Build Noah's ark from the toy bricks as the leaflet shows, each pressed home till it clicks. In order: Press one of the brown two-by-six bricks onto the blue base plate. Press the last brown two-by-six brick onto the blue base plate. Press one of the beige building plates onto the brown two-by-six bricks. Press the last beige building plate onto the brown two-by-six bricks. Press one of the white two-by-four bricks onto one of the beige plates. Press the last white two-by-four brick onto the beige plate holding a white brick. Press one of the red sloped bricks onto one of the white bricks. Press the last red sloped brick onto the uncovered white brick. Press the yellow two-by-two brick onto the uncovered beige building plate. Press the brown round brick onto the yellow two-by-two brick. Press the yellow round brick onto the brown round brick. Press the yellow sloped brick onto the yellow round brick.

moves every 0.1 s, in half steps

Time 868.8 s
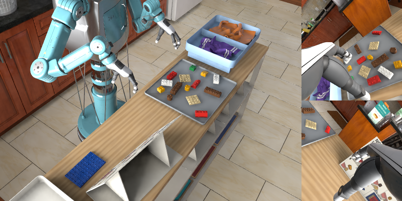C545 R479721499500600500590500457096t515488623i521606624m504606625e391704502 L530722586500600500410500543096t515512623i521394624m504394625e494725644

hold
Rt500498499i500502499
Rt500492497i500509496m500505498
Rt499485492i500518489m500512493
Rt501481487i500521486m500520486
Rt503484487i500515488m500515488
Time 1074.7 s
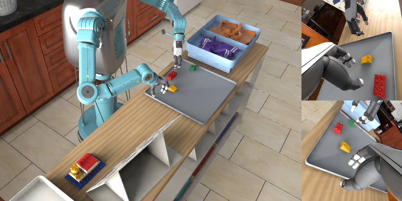C545 R522765536499600500578501562044t515517625i521576625m504576625e441723486 L546751584501600500485500599044t515483625i522423626m504423626e529706678

R569522601500460498500 L520490577498442502500
R567512593500464500500 L517500565500456500500
R558506579500472500500 L513504551500468500500
R543504562502480500500 L510502532500482500500
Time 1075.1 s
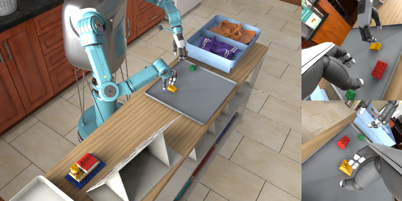C545 R535768555499600500559501581044t515517625i521576625m504576625e462731499 L549749597501600499453501588044t515483625i522423626m504423626e525707690

R530504545502488498500
R517502527500492498500 L500500502502498500500
hold
hold
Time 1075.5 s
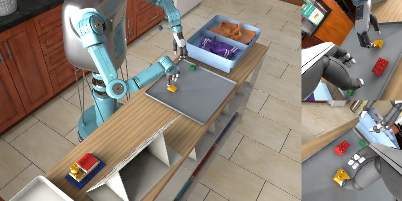C545 R540768562500600500554500584044t515517625i521576625m504576625e469731504 L550749599501600500450500587044t515483625i522423626m504423626e524707692

hold
R500514496500502500500
R500528494
R500534496
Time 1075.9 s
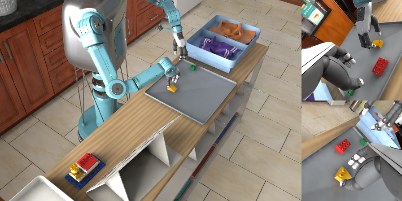C545 R540771561500600500554500584044t515517625i521576625m504576625e468732504 L550750599501600500450500587044t515483625i522423626m504423626e524707691

R500532498
R500526498
R500520498
hold
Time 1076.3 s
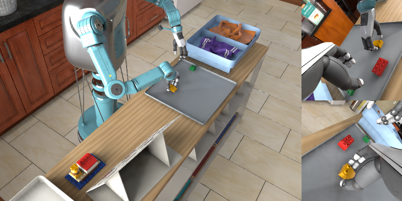C545 R540777561500600500554500584044t515517625i521576625m504576625e466733505 L550749599501600500450500587044t515483625i522423626m504423626e524707691

hold
hold
Rt500505500i501496500m500495500
hold
Rt500505500i500496500m500495500
